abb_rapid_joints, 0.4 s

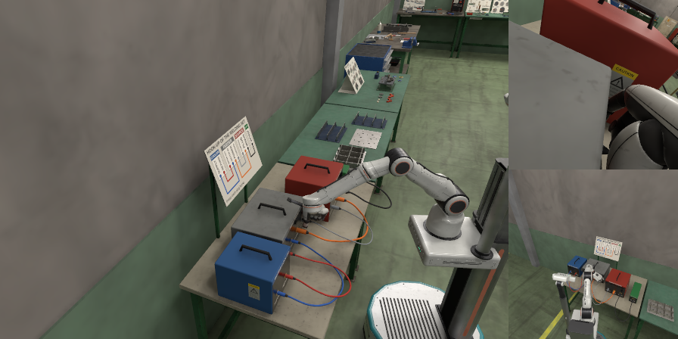R joints -8 47 77 -65 88 117, 707 -63 62, 17 -10 -98, -41 -91 2, 2, tips 21 50 153, 32 83 157, 9 65 89, -14 61 79, -31 60 72. Torso joints 559. Base. Camera 798 1454 1318, 10 -85 -52, -99 -10 -3
MoveAbsJ [-8.2,47.1,77.5,-64.9,88.4,117.4], vmax, fine, tool0;
g_MoveTo 2.4;
Set_thumb [21.2,49.8,152.8];
Set_index [31.9,82.5,156.7];
Set_middle [9.1,64.6,89.1];
Set_ring [-14.1,61.1,79.4];
Set_little [-31.4,59.5,72.0];
Set_torso [558.9];
Set_base [0.0,0.0,0.0];

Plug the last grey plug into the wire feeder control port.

MoveAbsJ [-8.1,47.9,75.6,-65.4,88.7,115.9], vmax, fine, tool0;
g_MoveTo 0.0;
Set_thumb [27.1,67.6,144.6];
Set_index [29.7,63.2,145.4];
Set_middle [9.1,64.5,89.2];
Set_ring [-14.2,61.3,79.4];
Set_little [-30.8,59.5,72.0];
Set_base [0.3,0.0,0.0];
